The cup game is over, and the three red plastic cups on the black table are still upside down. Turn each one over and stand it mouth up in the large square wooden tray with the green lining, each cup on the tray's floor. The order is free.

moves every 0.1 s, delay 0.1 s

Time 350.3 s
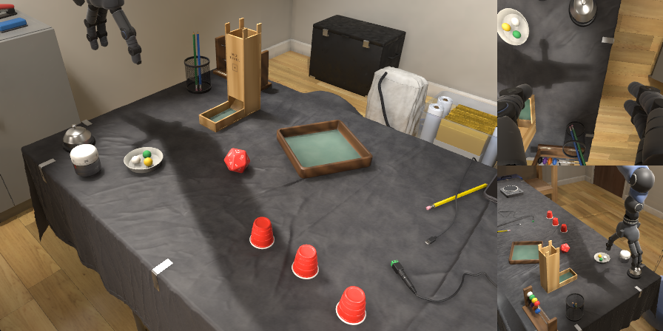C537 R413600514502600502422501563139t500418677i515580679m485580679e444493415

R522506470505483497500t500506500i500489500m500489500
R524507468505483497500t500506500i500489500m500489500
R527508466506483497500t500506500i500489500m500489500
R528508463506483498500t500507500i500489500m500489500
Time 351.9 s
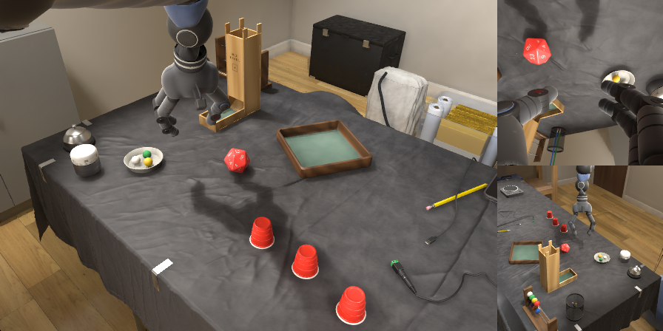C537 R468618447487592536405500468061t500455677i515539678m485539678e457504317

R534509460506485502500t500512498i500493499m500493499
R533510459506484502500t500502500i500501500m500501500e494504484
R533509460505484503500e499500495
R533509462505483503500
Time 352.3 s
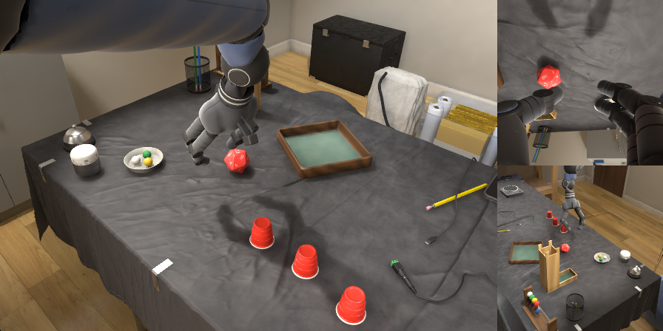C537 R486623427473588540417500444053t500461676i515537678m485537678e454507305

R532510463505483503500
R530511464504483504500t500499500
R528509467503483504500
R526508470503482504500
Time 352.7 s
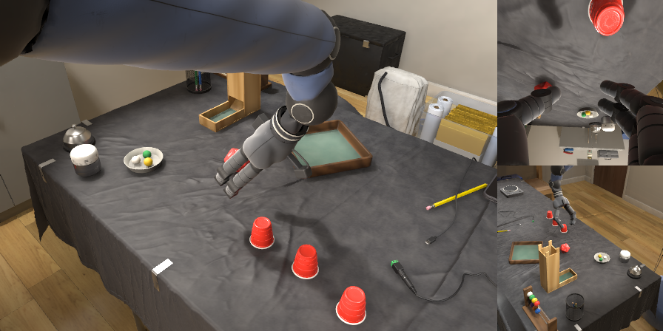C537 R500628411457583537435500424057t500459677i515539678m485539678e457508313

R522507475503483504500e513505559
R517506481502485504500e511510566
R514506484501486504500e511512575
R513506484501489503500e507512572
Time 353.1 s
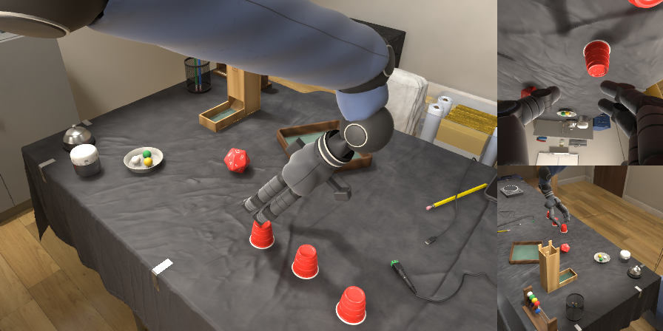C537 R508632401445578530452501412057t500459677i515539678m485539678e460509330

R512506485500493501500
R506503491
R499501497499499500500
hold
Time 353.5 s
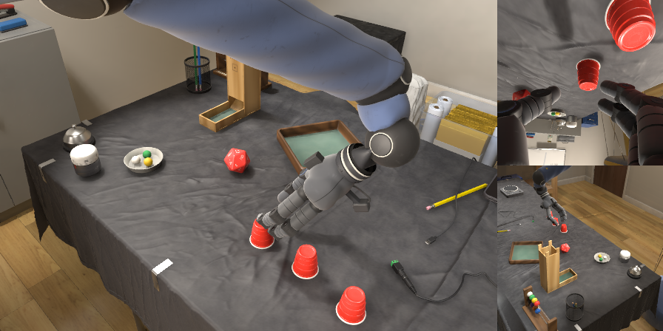C537 R513634396441576526460501408057t500459677i515539678m485539678e462511349

R497499500
R496502500
R491513499
R486523498
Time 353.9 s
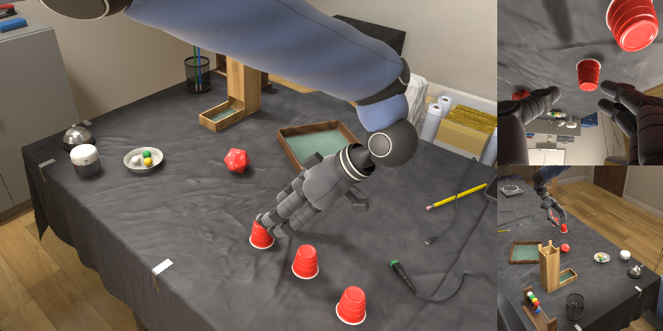C537 R512635396441577526460500408057t500459677i515539678m485539678e462512349

R486524497500500500500
R489518498
R491512499
R493507499
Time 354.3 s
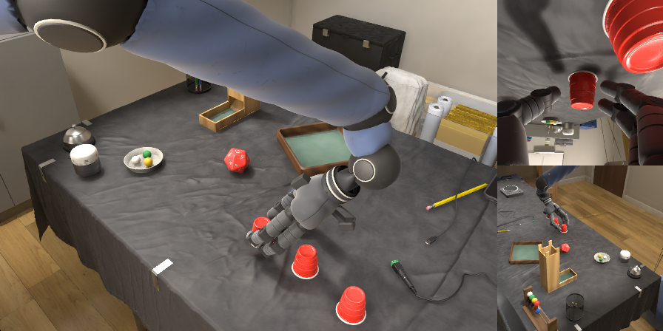C537 R507646395441576525460500408057t500459677i515539678m485539678e461518344

R496503499
hold
hold
R498499500t500505500i500496500m500495500
hold
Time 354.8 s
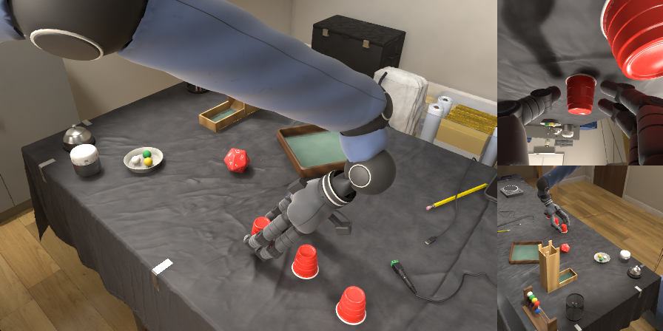C537 R506647395441577526460500408057t500459677i515539678m485539678e461519343

Rt500505500i500495500m500495500
Rt500505500m500495500
Rt500505500i500495500m500495500
Rt500505500m500495500
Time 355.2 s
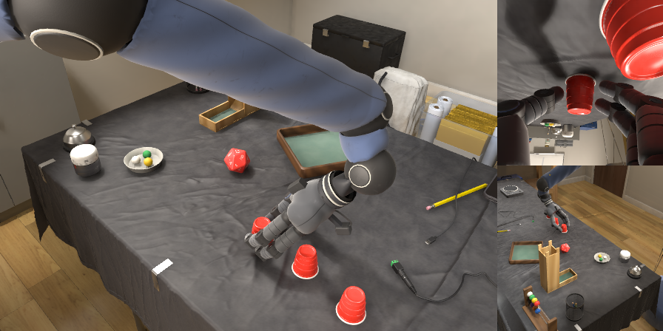C537 R506647395441577525460500408046t500466677i515537678m485533678e461519344

Rt500505500i500495500m500495500
Rt500505500m500495500
Rt500505500i500495500m500495500
Rt500499500i500495500m500501500
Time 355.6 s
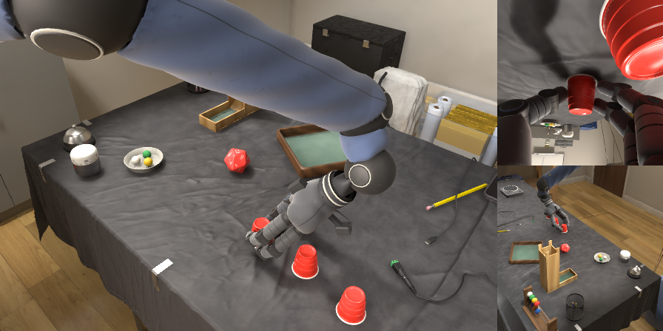C537 R506647395441577525460500408038t500471677i515534678m485528678e461519344

R498498500500500499500t500499500m500501500
R497493501497499494500i500495500
R496487501495498488500i500495500
R496483501494498485500t500501500i500501500m500499500
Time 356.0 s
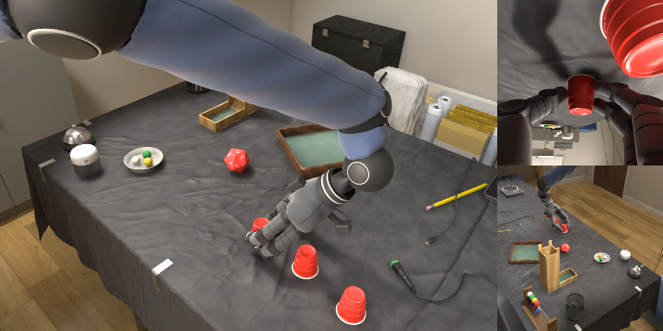C537 R506647395444579523461499408037t500470677i515530678m485529678e461517340

R496484502494498483500t500505498i500499499m500497499
R496487505493498483500t500507498i500498499m500495499e495495471
R496489505493498483500i500496499m500496499e495499476
R497491504493498483500t500504499
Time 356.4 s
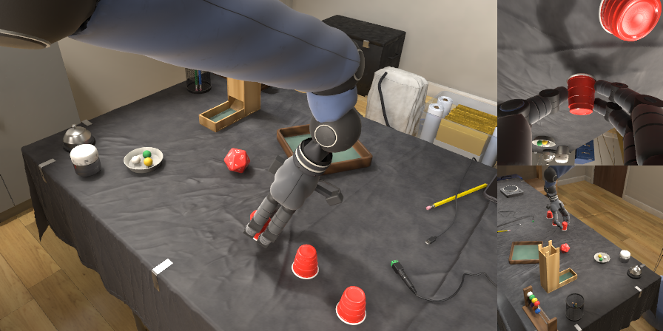C537 R506641396464592514464500407035t500472676i515530678m485528678e459509323

R497491505494499483500i500496499m500496499
R496494505494498483500
R496494504494498482500
R496496505493498482500
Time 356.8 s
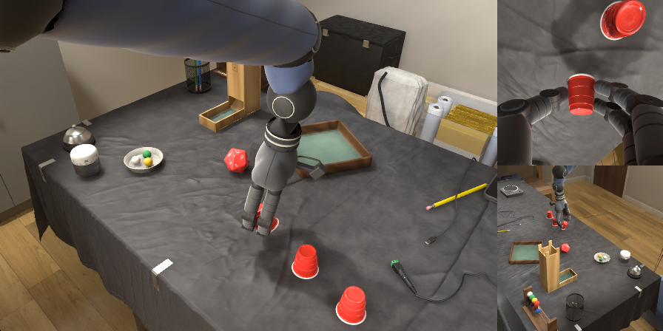C537 R506638398489599504466500406034t500472676i515529678m485527678e457506314

R496497505493498483500
R496498505494498483500e501506502
R496499505494499482500e501509503
R496500504494499482500
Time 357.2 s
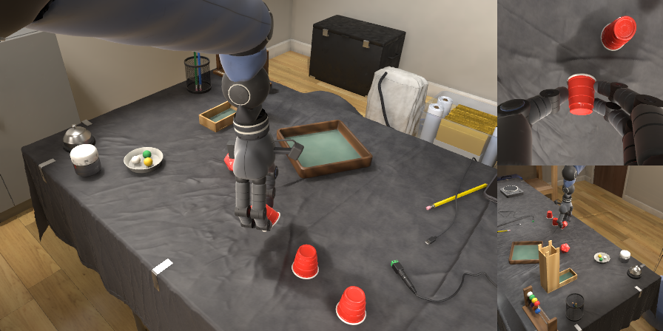C537 R505637400519598494469500405033t500472676i515529678m485527678e457506314

R496501505494498482500
R496502505494498482500
R496504503494498482500
R496504503495498482500
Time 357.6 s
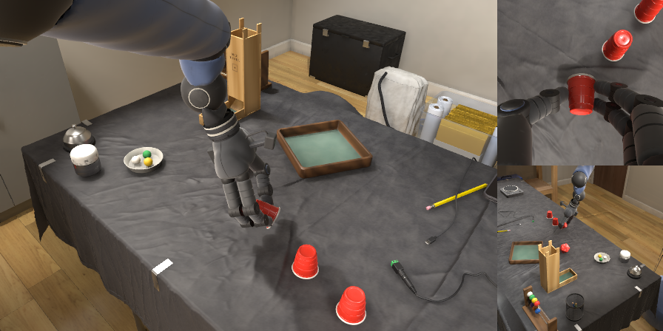C537 R505638401542590488472500404033t500472676i515529678m485527678e458507319

R497504502495498482500
R496505502494498482500
R496506501494499482500
R496506501495499482500e506514544
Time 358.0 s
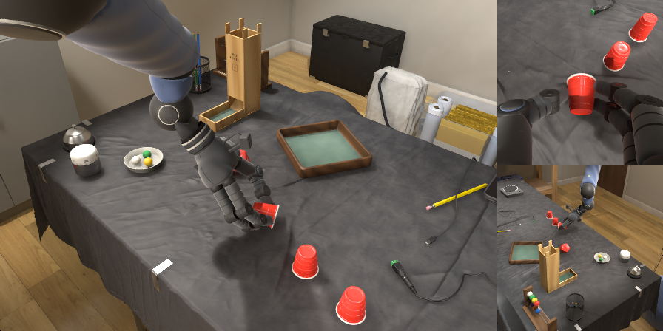C537 R505640403567572483475500403033t500472676i515529678m485527678e461511335

R497505501495499483500e505516545
R498502500497499490500e502512530
hold
hold
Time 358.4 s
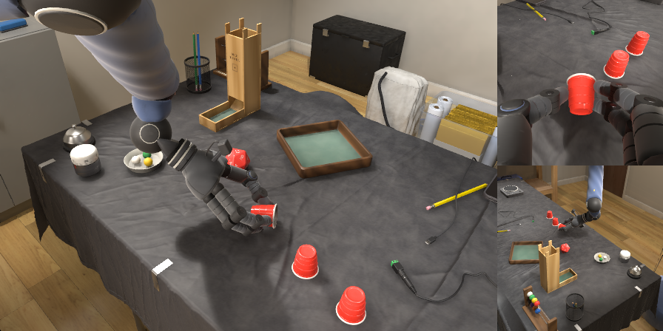C537 R505642403579558482477500403033t500472676i515529678m485527678e461514346

R499497500499501499500
hold
hold
R498498500500500500500
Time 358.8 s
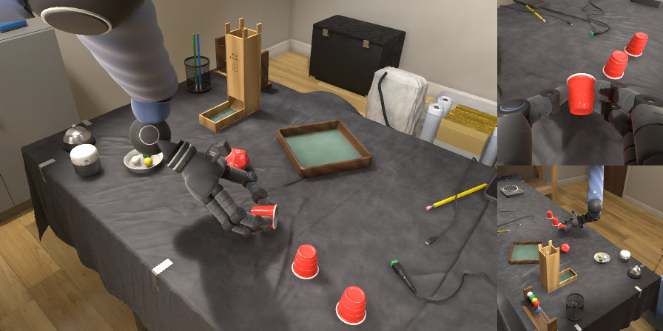C537 R505642403580557481477500403033t500472676i515529678m485527678e461515348

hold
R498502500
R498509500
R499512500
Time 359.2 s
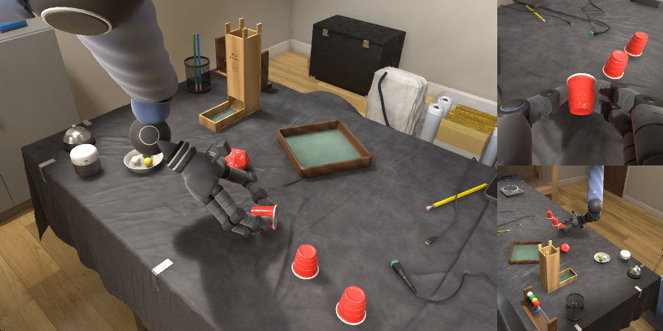C537 R505642403580557481477500403033t500472676i515529678m485527678e461515348

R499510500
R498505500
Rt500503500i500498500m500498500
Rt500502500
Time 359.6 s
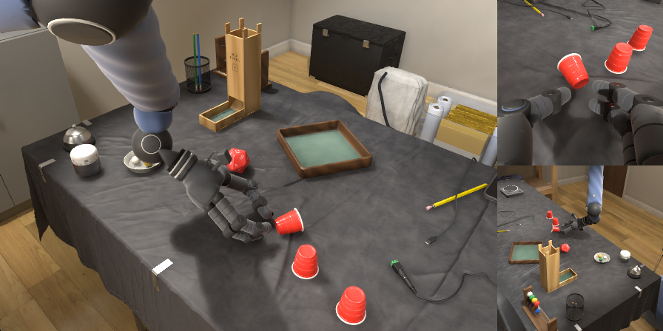C537 R505647403580557481477499403028t500475675i515526677m485525677e461518350

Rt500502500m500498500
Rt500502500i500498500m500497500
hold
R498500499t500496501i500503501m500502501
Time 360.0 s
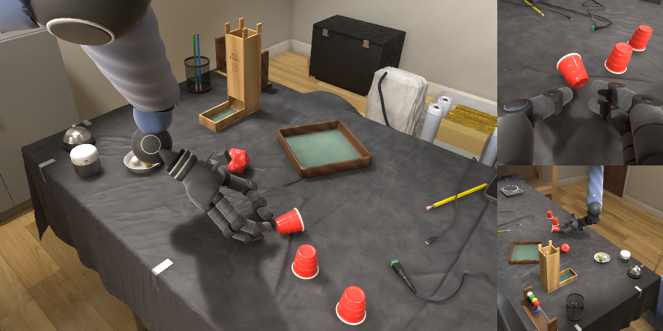C537 R505647403580557481477499403025t500478675i515525677m485525677e461518350

R498500498t500486501i500511501m500511501
Rt500480501i500516501m500517501
R498500498502500501500t500483500i500514500m500519501
R499499498503500508500m500519501
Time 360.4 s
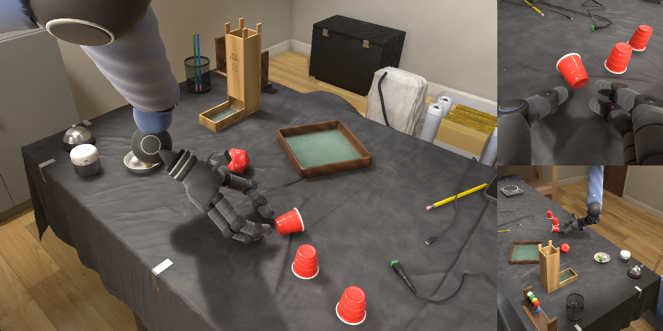C537 R505647403580557481477499403047t500463677i515536678m485530677e461518348

R500499498504500515500t500496500m500517501e497493451
R500498498505500518500m500515501e494499444
R500498498505500518500m500512501
R501498499506499518500
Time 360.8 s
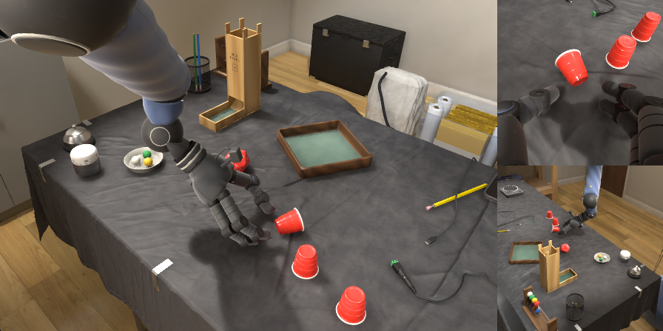C537 R505647403568571483476499403062t500457676i515541678m485542677e461516334

R501497500506499519500m500507502
R501497499506499519500m500504502
R502497499506500518500m500501501
R502497499505500518500m500498501
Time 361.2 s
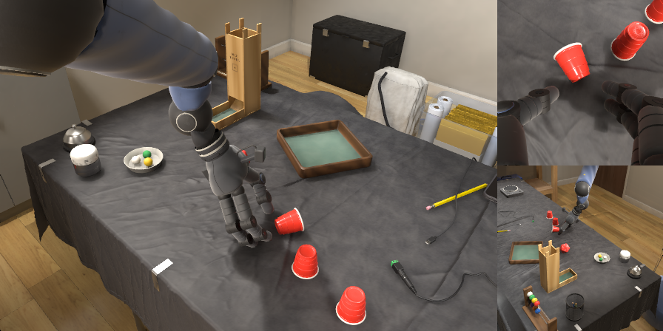C537 R505647403546588489477499403066t500457676i515542678m485550678e458513321

R502496499505500518500m500496500
R502496500506500518500m500493499
R502497499506500519500m500494499
R502497499505500519500
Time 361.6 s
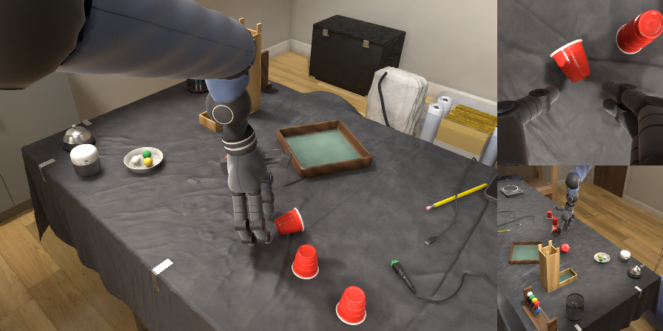C537 R506647402521598495477500403065t500457676i515542678m485546679e457513316

R502497500505500518500m500498500e504501512
R502499499504500518500
R502499498504500518500
R502499499505500518500
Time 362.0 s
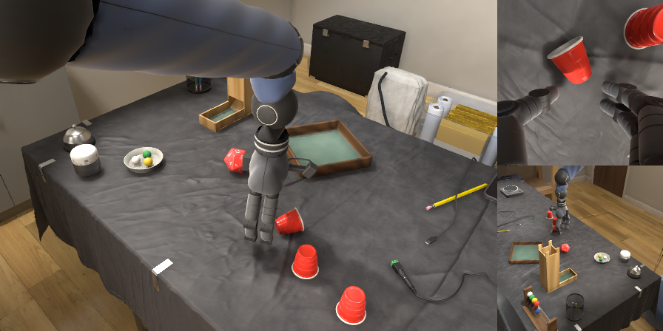C537 R507647402493600502477500403063t500457676i515542678m485542678e458513319

R502499499505500518500e506508533
R502500499504499518500
R502499500504499517500
R501500500504500516500
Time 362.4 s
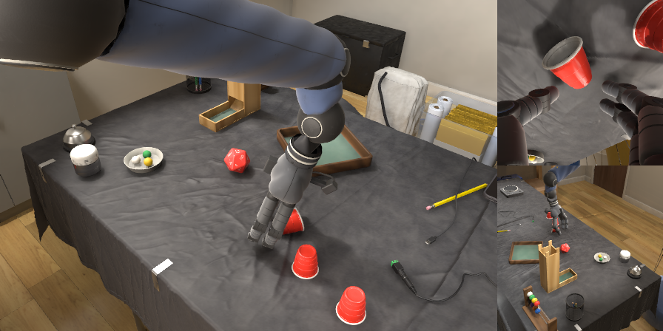C537 R507647402465593508477500403063t500457676i515542678m485542678e460516332

R500501499503500515500e503520565
R500500500502500511500
Ri500501501
Ri500500501
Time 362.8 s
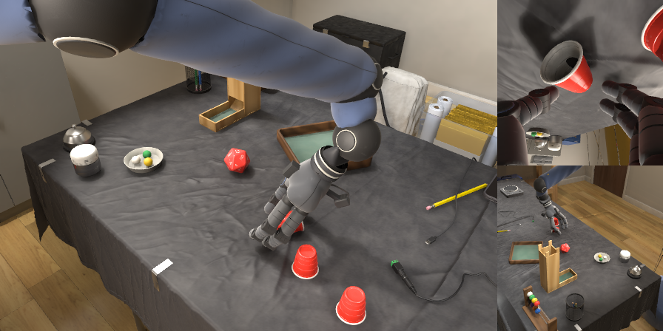C537 R508647402446583513477500403063t500457676i515542677m485542678e461522353

R497500498500500500500
hold
R496500500
hold
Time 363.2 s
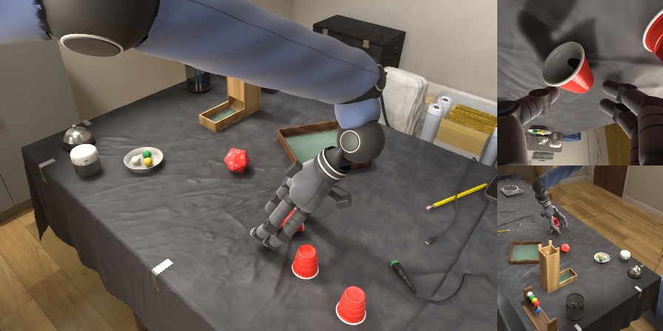C537 R508647402445583513477500403063t500457676i515542678m485542678e461522354

hold
R501499499500493498500e498498523
R505498500500486495500i500499500
R507497501499484494500
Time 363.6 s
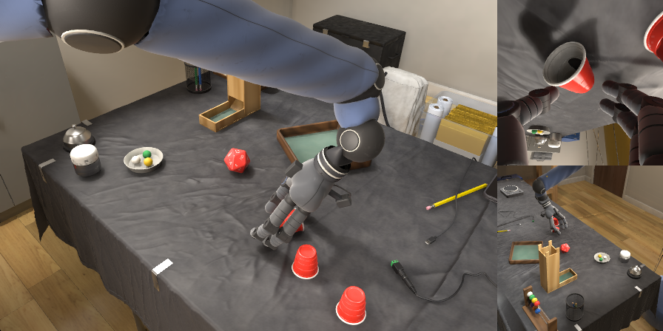C537 R509647402446584509484500401063t500457676i515542678m485542678e461519360

R507497500499484494500
R508496501500484494500
R507497500500484494500
R508499500500485494500
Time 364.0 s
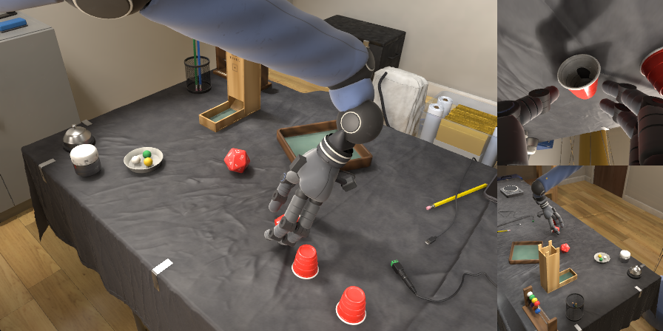C537 R513646402451587498505501400063t500457676i515542678m485542678e461516366

R509499501500486495500
R510500501500491497500
R509501502500496498500
R504501501
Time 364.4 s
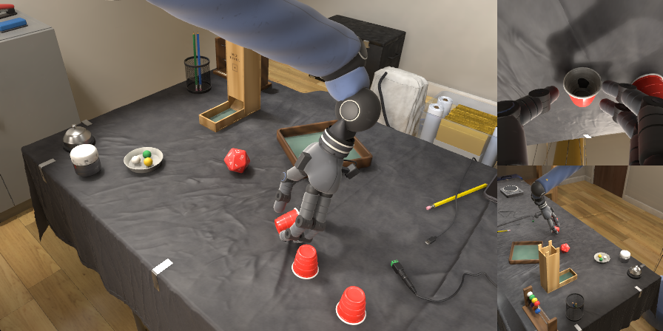C537 R519647403458590490525500403063t500457676i515542678m485542678e459516375

hold
hold
hold
R498498499t500505500i500495500m500495500
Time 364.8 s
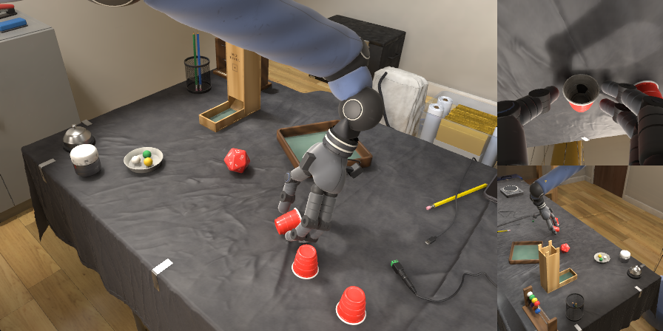C537 R520647403459591489526500403062t500457676i515541678m485542678e459517376

hold
R497498499t500505500i500495500m500495500
Rt500505500i500495500m500495500
Rt500505500i500495500m500495500
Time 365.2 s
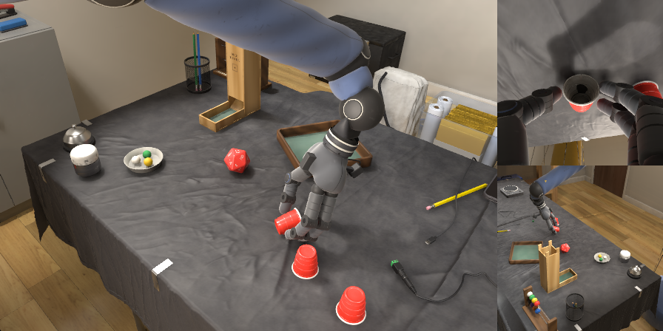C537 R520647403459591489526500403052t500462677i515536678m485537678e459517376

Rt500505500i500495500m500495500
Rt500505500i500495500m500495500
Rt500505500i500495500m500495500
Rt500505500i500495500m500495500
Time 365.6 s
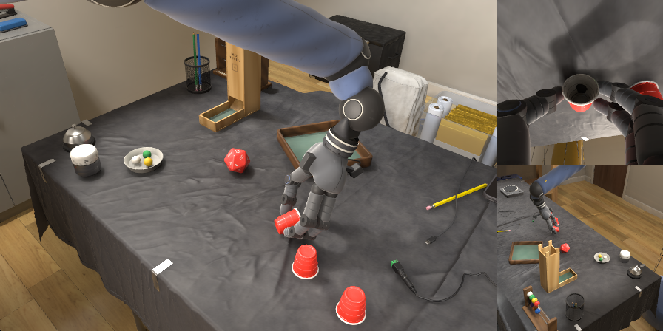C537 R520647403459591489526500403040t500468677i515530678m485530678e459517376

Rt500501500i500499500m500495500
Rt500499500m500495500
Rt500503499i500498499m500499499
Rt500507498i500496499m500498499
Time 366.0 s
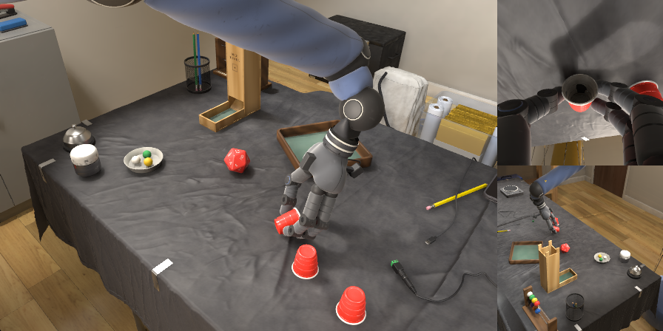C537 R520647403459591489526500403038t500468677i515529678m485527678e459517376

R497497499500501499500
R498492500501502495500m500497499
R500485503502504490500t500504499i500496499
R503481510503505486500
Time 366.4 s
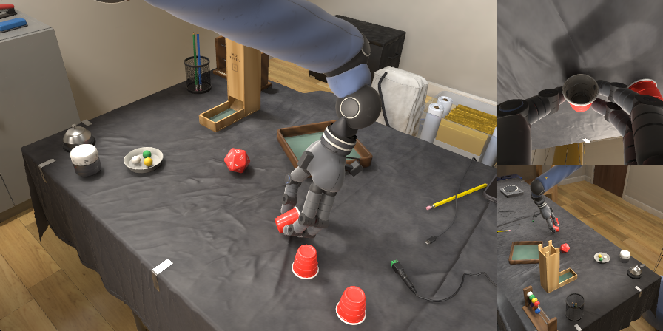C537 R521645403463593491523500403035t500471676i515529678m485528678e460514370

R506482518504505484500e502488456
R509483525504506483500e500500464
R512485528503507483500e500503476
R515486531502506483500e500501491
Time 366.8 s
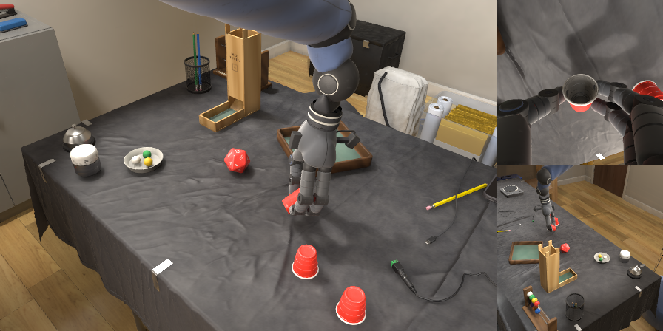C537 R526638414489599498514500401035t500471676i515529678m485528678e461506347

R516487534502506483500e500499502
R517488537502506483500
R518489539502506483500
R519491541501506483500
